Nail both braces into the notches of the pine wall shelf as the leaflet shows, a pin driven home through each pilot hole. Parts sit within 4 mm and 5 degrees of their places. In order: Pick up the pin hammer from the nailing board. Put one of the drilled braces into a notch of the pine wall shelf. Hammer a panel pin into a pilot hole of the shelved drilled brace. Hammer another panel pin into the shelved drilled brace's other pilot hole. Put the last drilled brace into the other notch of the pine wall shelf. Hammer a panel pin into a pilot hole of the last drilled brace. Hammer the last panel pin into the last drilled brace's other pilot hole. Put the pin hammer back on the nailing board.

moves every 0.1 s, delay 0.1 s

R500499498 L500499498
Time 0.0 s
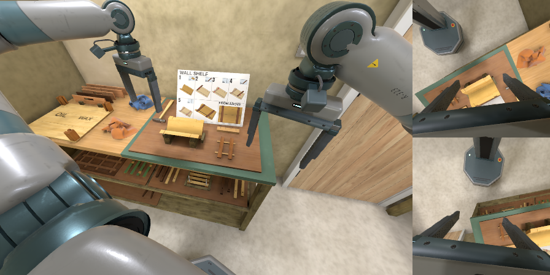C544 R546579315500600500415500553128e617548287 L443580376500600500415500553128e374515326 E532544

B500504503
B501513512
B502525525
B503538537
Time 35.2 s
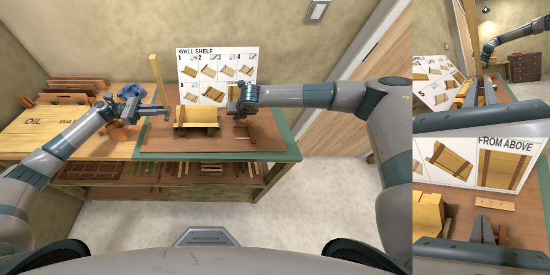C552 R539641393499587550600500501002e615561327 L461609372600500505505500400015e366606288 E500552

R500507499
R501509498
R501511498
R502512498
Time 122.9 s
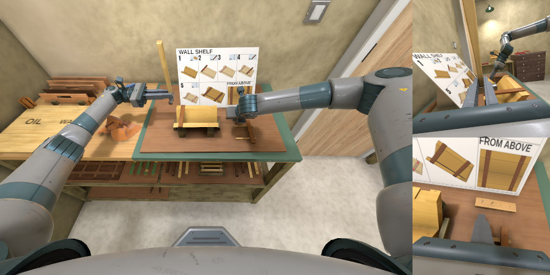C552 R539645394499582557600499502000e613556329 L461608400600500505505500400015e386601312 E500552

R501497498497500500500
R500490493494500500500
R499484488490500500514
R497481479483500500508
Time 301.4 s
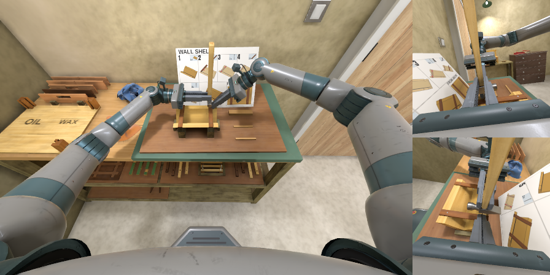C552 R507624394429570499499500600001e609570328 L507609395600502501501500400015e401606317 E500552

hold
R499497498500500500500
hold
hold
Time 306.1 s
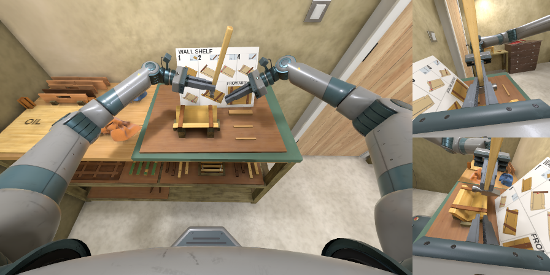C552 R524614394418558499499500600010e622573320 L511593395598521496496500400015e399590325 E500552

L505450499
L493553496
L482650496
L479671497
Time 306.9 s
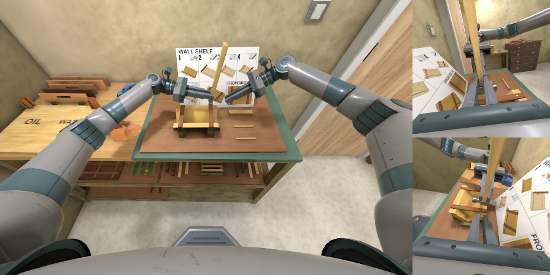C552 R524614394418558499499500600010e622573320 L510600395598520496496499400015e401596323 E500552

L508436498
L499552498
L489647501e515579478
L484674501
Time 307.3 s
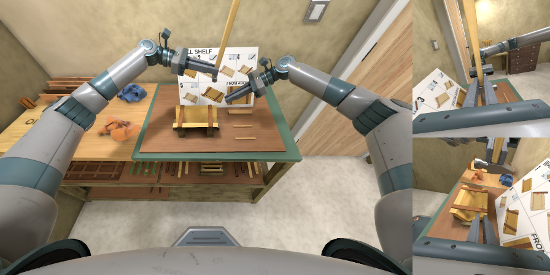C552 R524613394418557499499500600010e621573321 L512584396597522496495500400015e399579330 E500552

L490591498
L500473493
L507393492
L514337496e485412529
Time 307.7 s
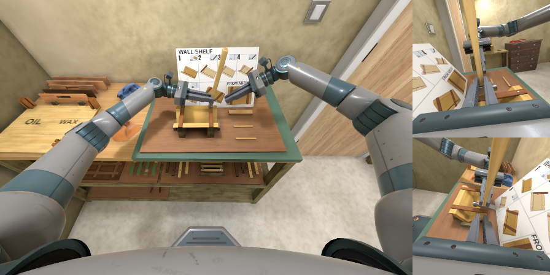C552 R524614394418558499499500600010e622573320 L511608395598520496496499400015e403598323 E500552

L510374496
R500498498 L501479494
L491593495
L484670496
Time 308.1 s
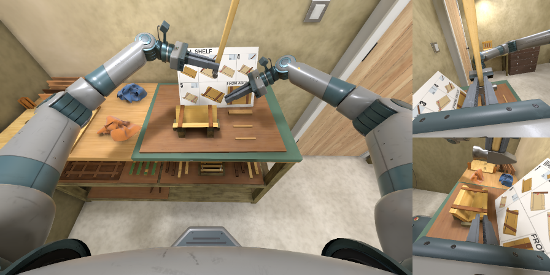C552 R524613394418557499499500600010e621573321 L513577395597523496496500400015e398575331 E500552

L488638496
L502517496e505508498
L513394499
L516336500
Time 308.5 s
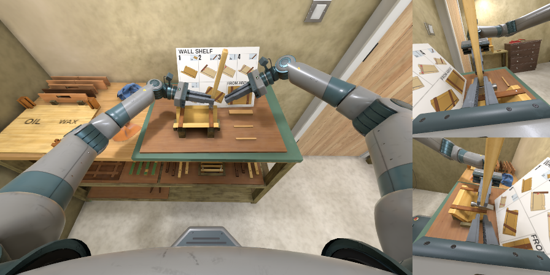C552 R524614394418558499499500600010e622573320 L511610393598519496496499400015e402599322 E500552

L510371497
L498481496
L488594496
L482670498e515591470
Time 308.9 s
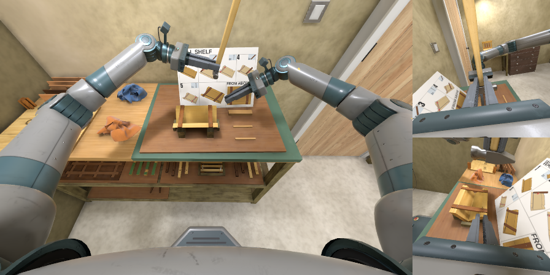C552 R524614394418557499499500600010e621573321 L513577394597523496496501400015e398576330 E500552

L486637496
L498516497
L509393498
L515334499
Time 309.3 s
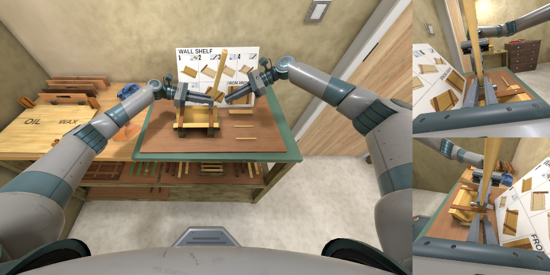C552 R524614394418558499499500600010e622573320 L510610393598519496496499400015e402599321 E500552

L511368498
L500480498e502489505
L489597500
L481674501
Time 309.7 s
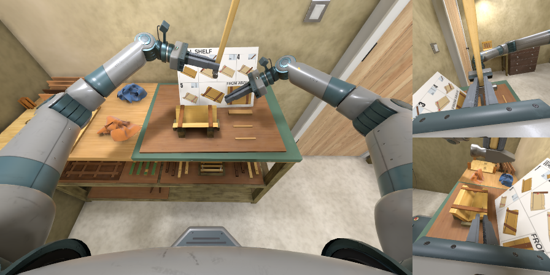C552 R524614394418557499499500600010e621573321 L513577394597523496496501400015e397576330 E500552

L485640499
L499515499
L511392499e490444521
L516335496
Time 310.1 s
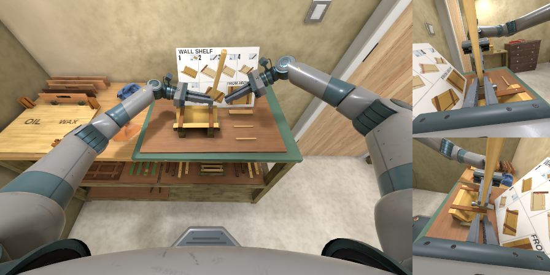C552 R524614394418558499499500600010e622573320 L510610394598519496496499400015e402599322 E500552

L512373493
L500485495
L490597500
L483666503
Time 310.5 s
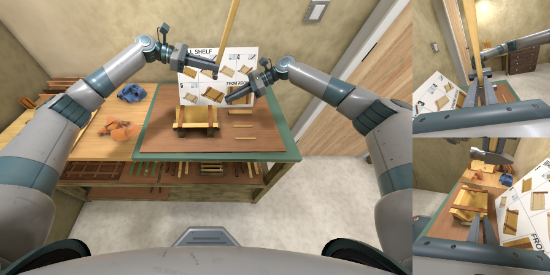C552 R524614394418557499499500600010e621573321 L513578394597523496496501400015e397576330 E500552

L486652500e524575476
L496542496
L505438495
L504452496
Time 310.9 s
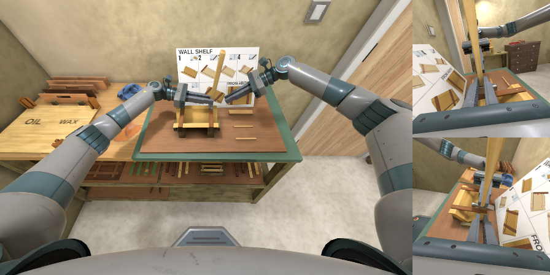C552 R524614394418558499499500600010e622573321 L509614394598519496496500400015e403600322 E500552

L501492500
L496541499
L497543500
L498526500
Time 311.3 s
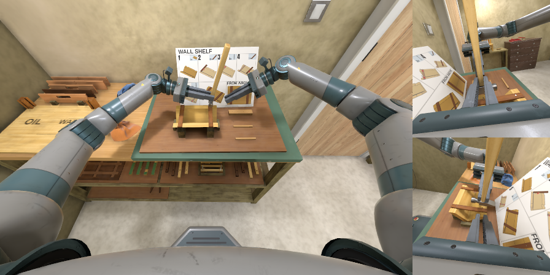C552 R524614394418557499499500600010e622573320 L510611394598521495495500400015e400595323 E500552

L500514498
L500507498
hold
hold
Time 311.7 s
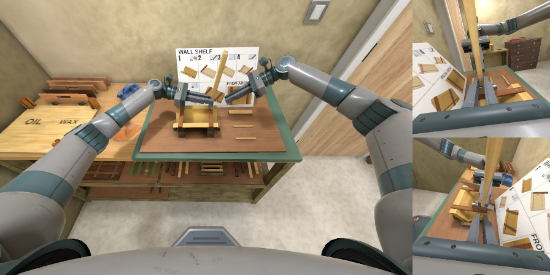C552 R524614394418558500499500600010e622573321 L510614395598520496496501400015e402599323 E500552

L499507499499500502500
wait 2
L499507498
L500500498
L503463500
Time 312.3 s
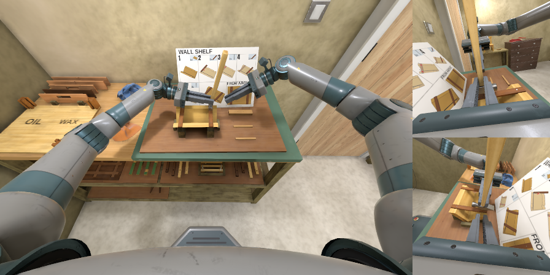C552 R524614394418558499499500600010e621573321 L510614395598520496496500400015e402599323 E500552

L507417501
L511364501e491429526
L512358498e496423526
L505442497e501470511
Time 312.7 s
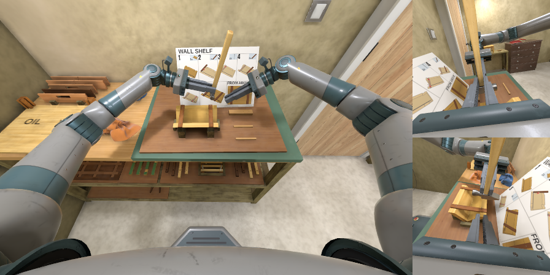C552 R524614394418558499499500600010e622573320 L512593395598522496496499400015e400587326 E500552

L496553498e507531492
L488649500e516581476
L485674499e527590472
L493586495e513544485
